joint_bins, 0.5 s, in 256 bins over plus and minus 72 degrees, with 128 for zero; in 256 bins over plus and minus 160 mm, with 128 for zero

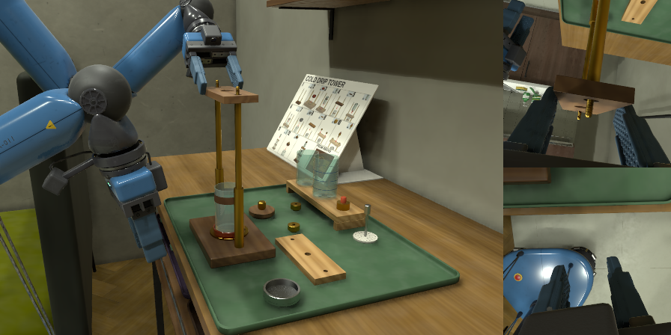R joints 17 -14 132 6 -107 -24, 361 -279 94, 21 3 -98, 15 -99 0, 40. L joints -17 28 104 52 -103 -48, 523 -100 302, 0 -80 -60, 100 0 0, 57. Torso joints 754. Base. Camera 309 -857 378, 33 90 -29, 94 -34 0

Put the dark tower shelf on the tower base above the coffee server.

128 128 128 128 128 128 109 128 127 128 128 129 127 127 128 128 128 128
